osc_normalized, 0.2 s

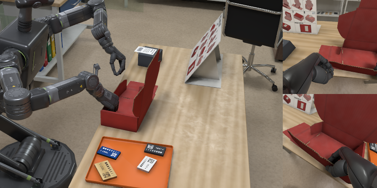R 506 -194 38, -18 38 -91, 98 5 -18, 0, tips 16 41 124, 21 53 125, 4 52 125, -13 49 121, -28 50 109. L 501 32 97, -3 -57 -82, -93 -29 24, 0, tips 15 -43 122, 21 -53 125, 4 -53 124, -13 -57 121, -28 -78 109. Base. Camera 786 -1613 1017, -8 84 -53, 99 12 4

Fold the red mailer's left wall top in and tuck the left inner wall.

[0.000, 0.002, 0.000, 0.000, 0.000, 0.000, 1.00, 0.000, 0.000, 0.000, 0.000, 0.000, 0.000, 0.000, 0.000, 0.000, 0.000, 0.000, 0.000, 0.000, 0.000, 0.000, 0.014, 0.007, -0.167, 0.000, 0.000, 0.000, 0.93, 0.000, 0.000, 0.000, 0.000, 0.000, 0.000, 0.000, 0.000, 0.000, 0.000, 0.000, 0.000, -0.001, 0.117, 0.000, 0.000, 0.000, 0.000]
